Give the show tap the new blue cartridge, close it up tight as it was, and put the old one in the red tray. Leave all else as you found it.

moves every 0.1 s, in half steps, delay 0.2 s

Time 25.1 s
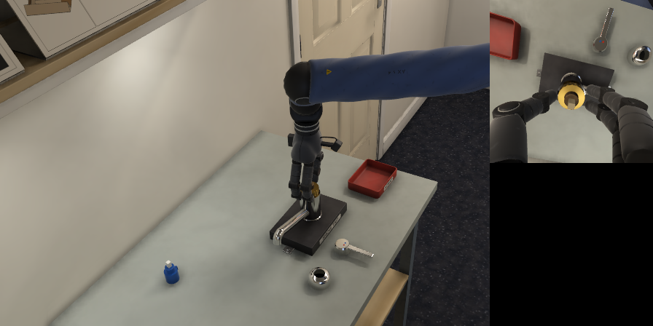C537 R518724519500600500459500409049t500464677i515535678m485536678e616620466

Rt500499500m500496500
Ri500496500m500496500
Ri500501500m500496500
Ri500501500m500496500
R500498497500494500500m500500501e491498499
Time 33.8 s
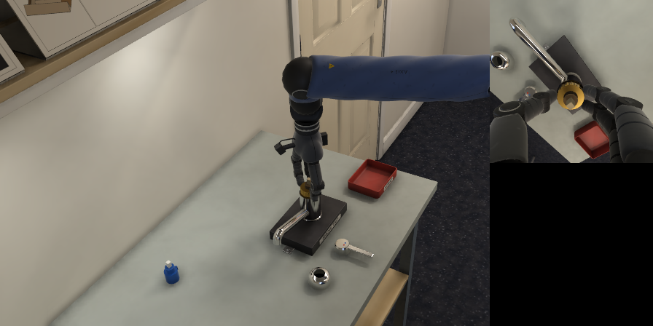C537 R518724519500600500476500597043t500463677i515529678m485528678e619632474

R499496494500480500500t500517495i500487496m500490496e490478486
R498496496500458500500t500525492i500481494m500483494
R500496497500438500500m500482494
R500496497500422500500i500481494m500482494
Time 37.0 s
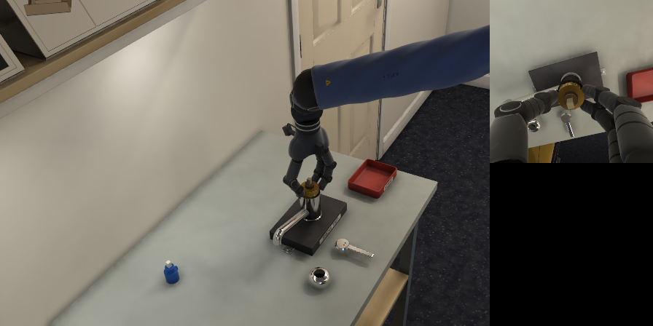C537 R518724519500600500574501567039t500466676i515528678m485527678e606601447

R500494497500428500500
R500494497500468500500
hold
R502494497501500498500
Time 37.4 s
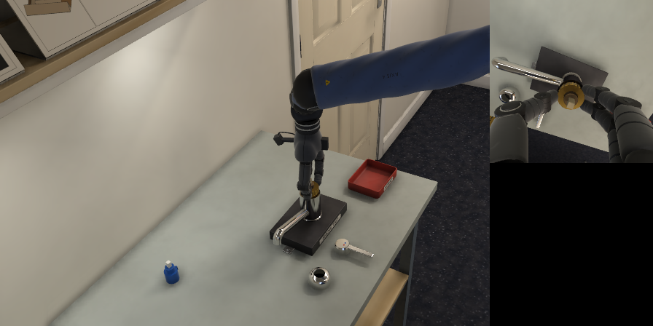C537 R518724519500600499526501597039t500466676i515528678m485527678e606601447

hold
hold
R500496497500500500500
hold
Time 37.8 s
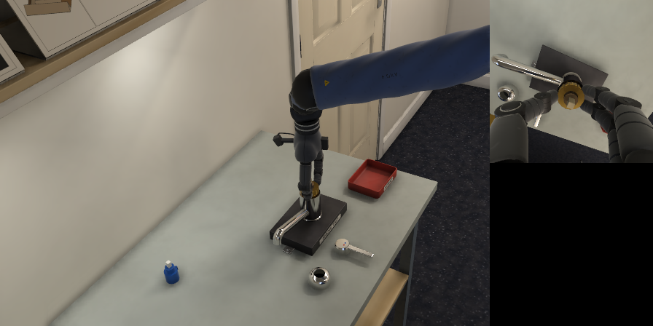C537 R518724519500600500525500597039t500466676i515528678m485527678e605601447

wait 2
R500498497500500500500
hold
R500496497
hold
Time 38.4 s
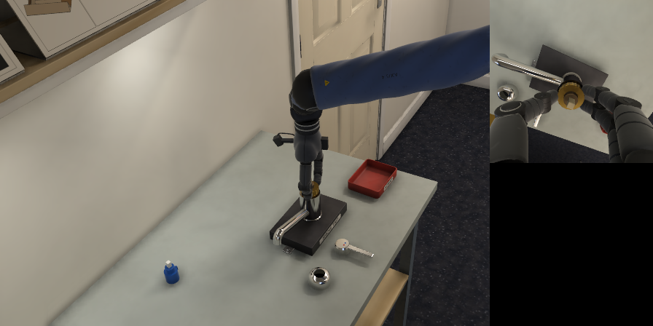C537 R518724519500600500524500597039t500466676i515528678m485527678e605601447

R500498497500500500500
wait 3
R500496497500508500500t500518495i500485496m500485496
R502494497500518500500t500507499i500494499m500494499
R502494497500524500500t500499500i500501500m500501500e510518521
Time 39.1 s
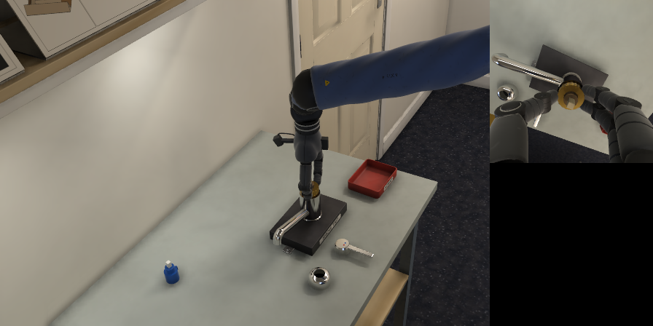C537 R518724519500600500524500597039t500466676i515528678m485527678e605601448

R500494497500530500500t500498500i500502500m500502500
R500496497500548500500t500497499i500503499m500503499
R500496497501570498500t500497500i500504500m500504500
R498498496501588498500t500495500i500507500m500508500
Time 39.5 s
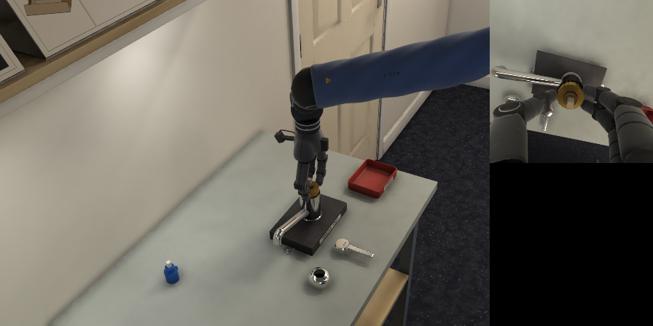C537 R518723519500600500544500590044t500463677i515530678m485529678e608603450

R497500498500600500500t500495500i500506500
R498498499500604500500t500499500i500505500
R500498497500602500500t500502500m500503500
R498498496500602500500
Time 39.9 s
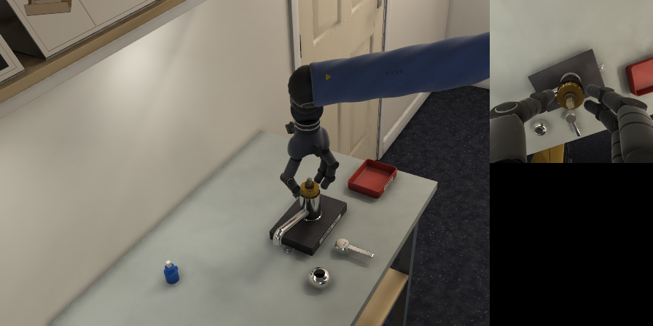C537 R518723519500600500592500540055t500458676i515536678m485536678e612609456

R498498496501602498500
R498498496501602498500
R498498496500600500500e502532526
R498498499500598500500
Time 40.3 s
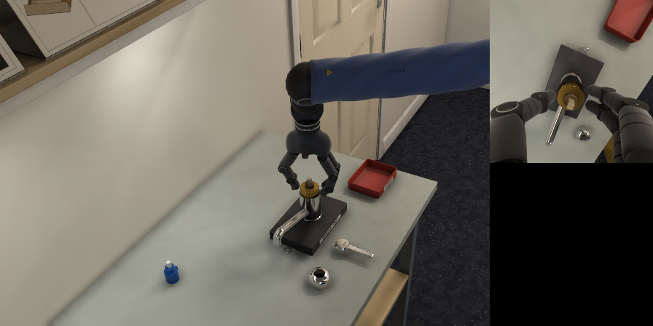C537 R518723519500600500593500464055t500460676i515538678m485538678e615616463

R500496497500598500500
R498498496500598500500
R498498496500596500500e496528517
R500498497501596498500
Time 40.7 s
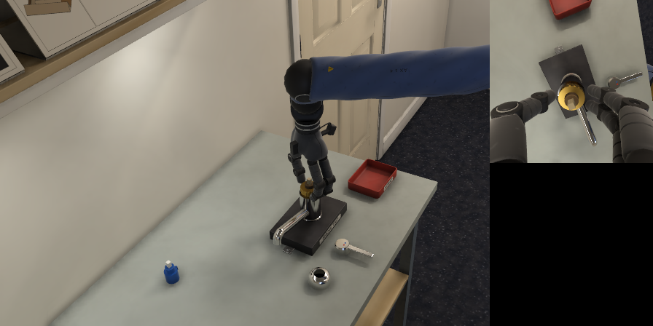C537 R518723519499600500542500409055t500461676i515538678m485538678e618623468

R500498497500598500500
R498498499500596500500
R500498497500594500500e494524515
R498498496500594500500e493516510
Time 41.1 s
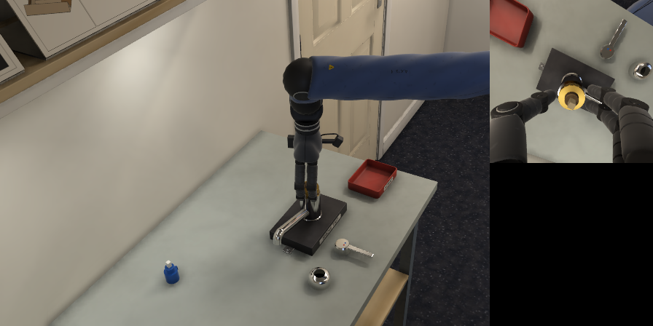C537 R518723519499600500470500405055t500461676i515538678m485538678e619628472

R498496496500592500500e494510505
R498496496500592500500e492508504
R498496496500592500500e493506503
R500498497500592500500e496504502
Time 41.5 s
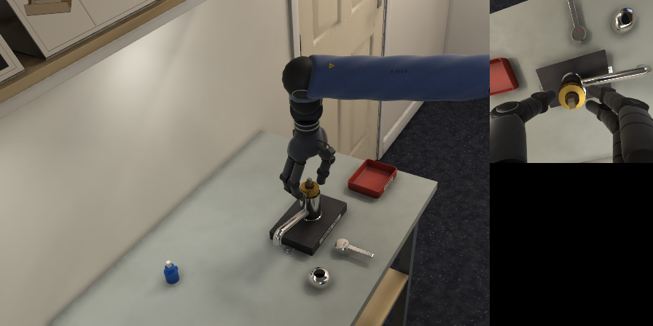C537 R518723519500600500415500448055t500461676i515538678m485538678e619631474

R500498497500592500500e496504502
R500496497500592500500e496506502
R498498496500592500500e496506502
R498498496500594500500e496506502
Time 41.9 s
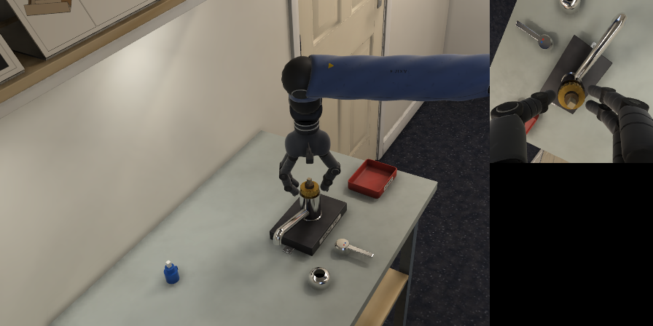C537 R518723519500600500401500516055t500461676i515538678m485538678e619631474

R500496497502594501500e498504503
R500496497502592501500e497506505
R500496497500592500500e498506503
R500498497500578500500e495506504
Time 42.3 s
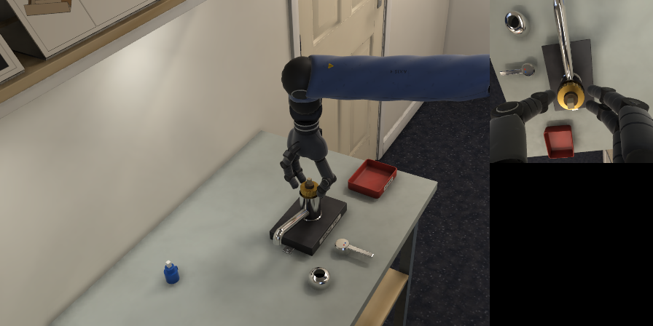C537 R518723519500600500436500577055t500461676i515538678m485538678e619631474

R500498497500542500500
hold
hold
Rt500502500i500498500m500498500
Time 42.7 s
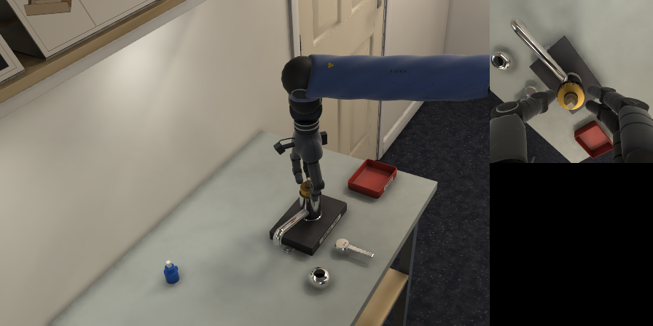C537 R518723519500600500476500597055t500461676i515538678m485538678e619632474

Rt500505500i500495500m500495500
hold
Rt500505500i500495500m500495500
Rt500499500i500496500m500495500
Rt500499500i500496500
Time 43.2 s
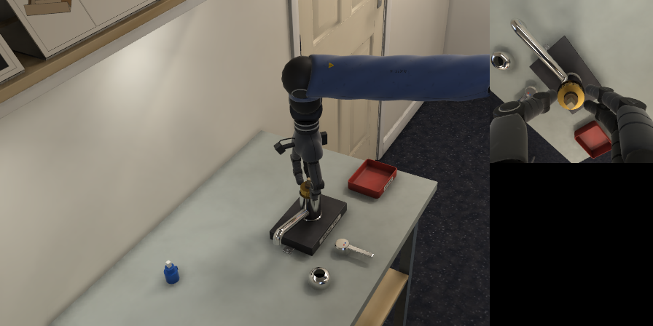C537 R518723519500600500476500597047t500464677i515533678m485534678e619632474

Ri500496500m500496500
Ri500496500m500495500
Ri500501500
R498498496500492500500t500508498i500496499m500496499e493490493
R498498496500478500500t500517496i500489497m500490497e490476483
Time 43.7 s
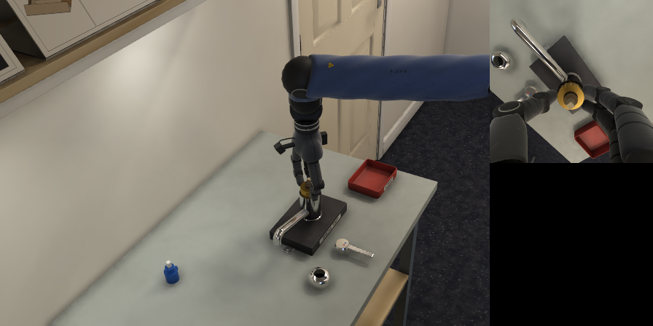C537 R518723519500600500476500597043t500463677i515529678m485529678e619632474

R499496494500458500500t500524492i500482494m500484494
R500496497500438500500i500483495m500483495
R500496497500422500500t500523493i500481495m500481494
R500494497500410500500
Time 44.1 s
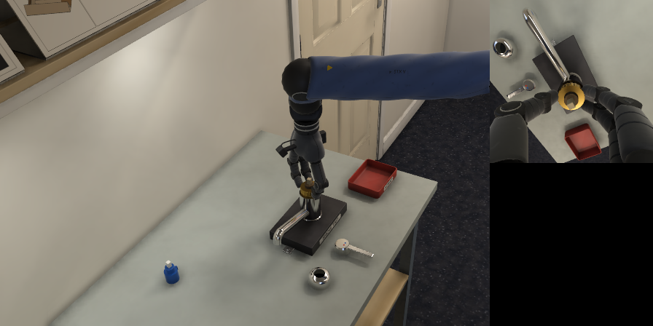C537 R518723519500600499454500589039t500467676i515528678m485528678e618627471

R500494497500404500500
R500496497500402500500i500482494e490476483
R500496497500400500500
R500496497500400500500
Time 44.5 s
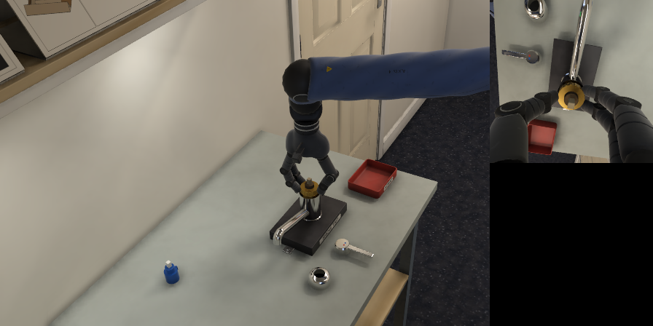C537 R518723519500600500408500538039t500467676i515528678m485528678e617624469

R501496498500400500500e487476481
R501494498500398500500
R500494497501398498500e483472476
R501494498500400500500
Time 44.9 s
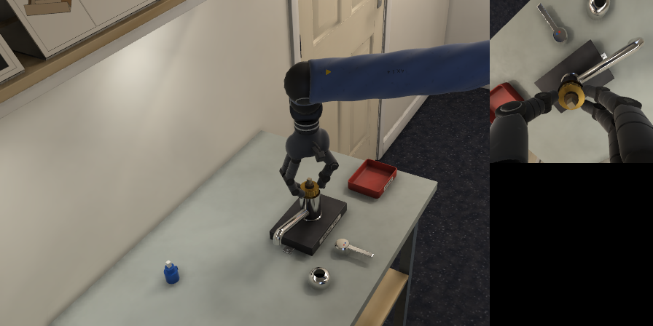C537 R518723519500600499407500463039t500467676i515528678m485528678e615618464

R501494498500400500500e484474474
R501494498502400501500
R502494497502400501500e480470469
R502494497500400500500
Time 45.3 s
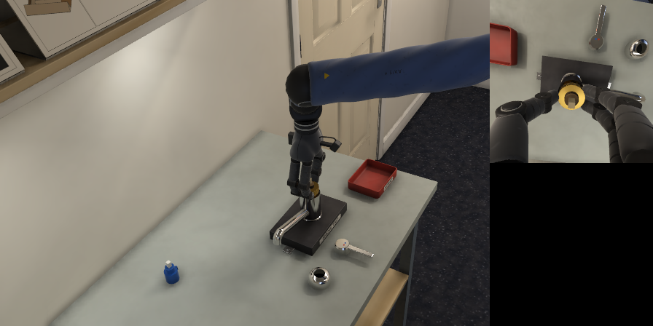C537 R518723519500600499459500409039t500467676i515528678m485528678e612611459

R502494497500400500500
R501494498502400501500
R503494500502402501500
R503494500500406500500
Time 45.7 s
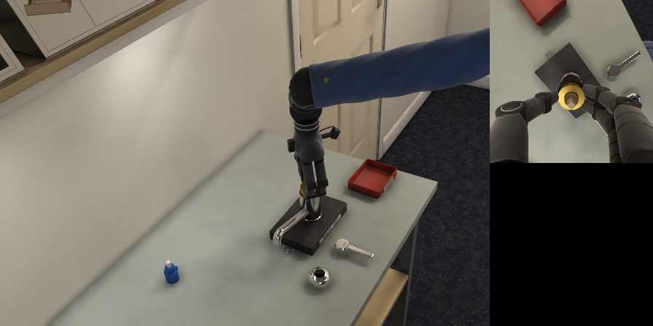C537 R517723519500600499534499406039t500467676i515528678m485528678e608604452

R501494498500408500500
R501494498502408501500
R503494500502408501500
R501494498500410500500
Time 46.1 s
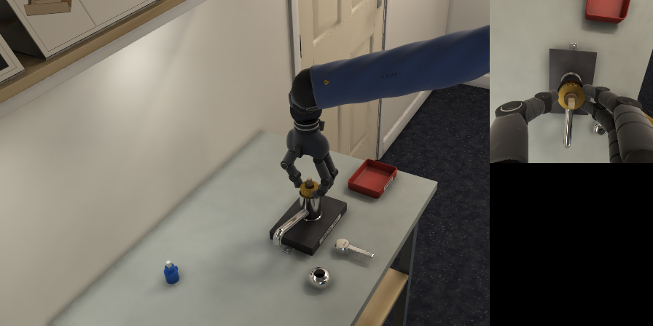C537 R518723518500600499588500452039t500467676i515528678m485528678e605601447

R501494498500410500500
R501494498501410498500
R501494498501408498500
R501494498500408500500
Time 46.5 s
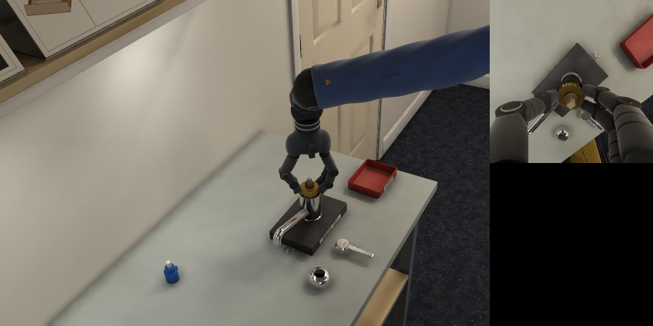C537 R518723518500600500598500520039t500466677i515527678m485527678e606601447

R501494498500408500500
R501494498500410500500
R500494497500410500500
R500494497500430500500
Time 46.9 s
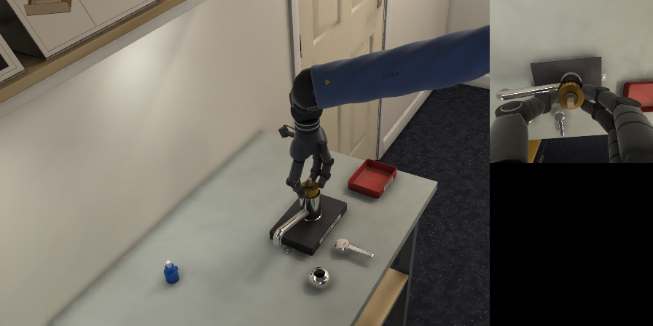C537 R518723519500600500562500579039t500466677i515528678m485527678e606601447

R500494497500466500500
hold
hold
R501494498503508500500t500517495i500486496m500486496
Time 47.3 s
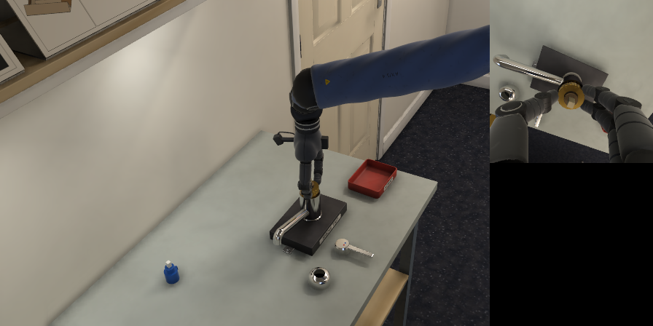C537 R518723519500600499525501597039t500466677i515528678m485527678e606601447

R500494497503516500500t500506499i500495499m500495499e504514515
R500496497500522500500t500499500i500501500m500501500
R501496498500530500500t500498500i500502500m500502500e507522525
R500496497500550500500t500497500i500503500m500503500
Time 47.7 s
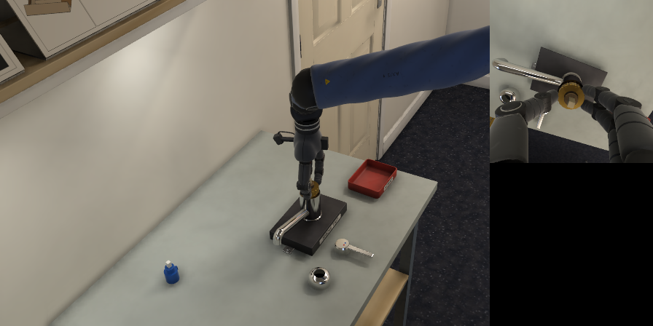C537 R518723519500600500532500595040t500466677i515528678m485528678e606601448

R500498497500570500500t500497500i500504500m500504500
R497498498500588500500t500495500i500508500m500508500
R497500498501600498500
R498498496501604498500t500499500
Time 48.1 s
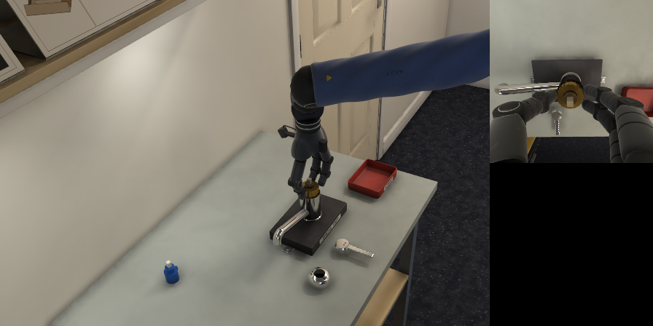C537 R518723519499600500569500573048t500462677i515532678m485532678e610605453

R498498496500604500500t500502500
R500496497500602500500
R500498497498600499500
R497498498500600500500e502532526
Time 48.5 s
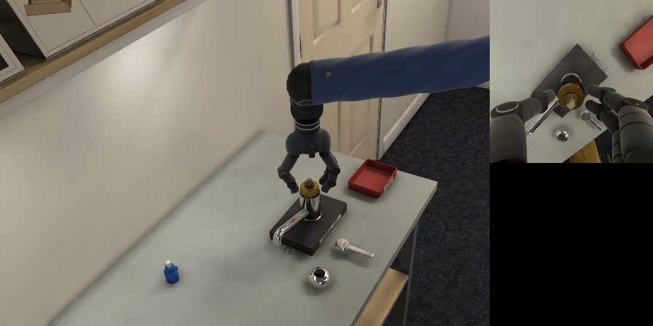C537 R518723519500600500600500502055t500460677i515538678m485537678e614613460

R498500496501602498500
R498498496501600498500
R498498496500598500500
R500496497500596500500e502530521
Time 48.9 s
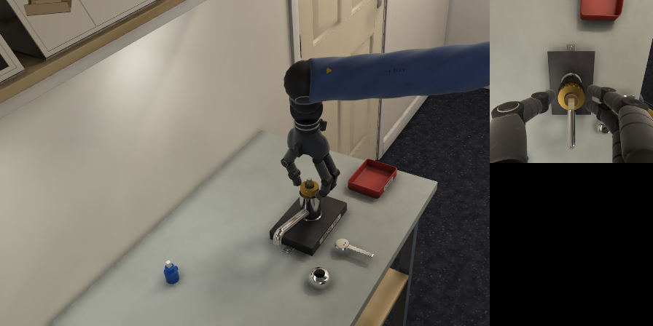C537 R518723519500600500573500431055t500461677i515538678m485538678e616619466

R500498497500596500500
R497496498500596500500
R500498497500596500500e496528517
R500498497501596498500
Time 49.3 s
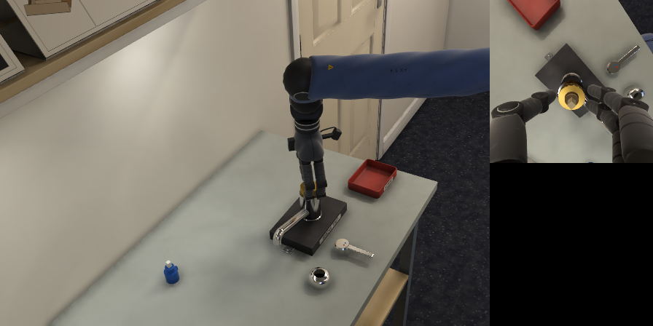C537 R518723519500600500507500400055t500461677i515538678m485538678e618625470

R498498496500596500500
R498498496500594500500e496520512
R500498497500592500500e495506504
R498496496500592500500e494504501
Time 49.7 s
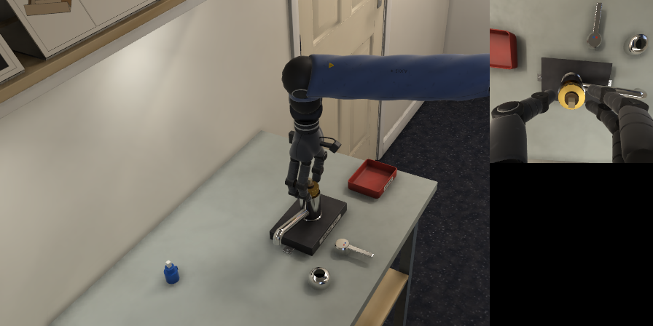C537 R518723519500600500438500422055t500461677i515538678m485538678e619631474

R498496496500592500500e496506502
R500498497500592500500e493504503
R500498497500592500500e496504502
R500498497500594500500e496506502
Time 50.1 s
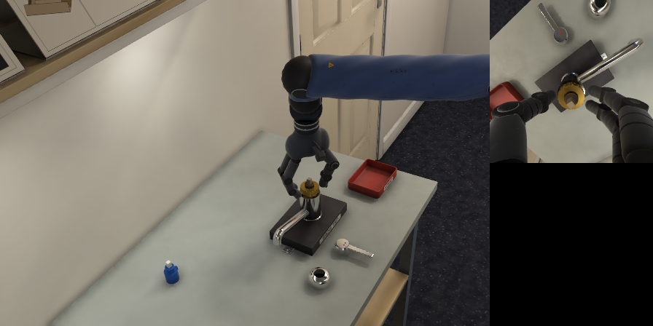C537 R518723519500600500402500481055t500461677i515538678m485538678e619631474

R500496497500594500500e496506502
R500496497500592500500e496504502
R500496497502592501500e498504503
R500498497503592500500e498506503
